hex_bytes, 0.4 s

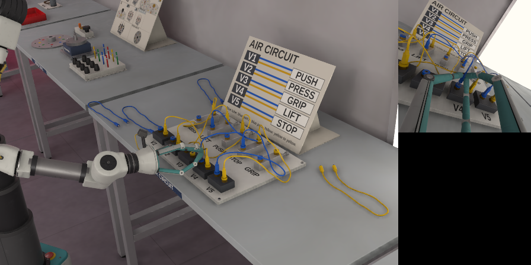R -59 829 1397, 90 14 42, 42 1 -91, 5, tips 0 -11 198, 6 5 197, -2 7 197. Base. Camera 902, -3 48 88, 100 7 0

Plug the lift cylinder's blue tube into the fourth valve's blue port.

7A37FA801800800800E0A8008377E17B87E57DB83A7DD7D9800800800
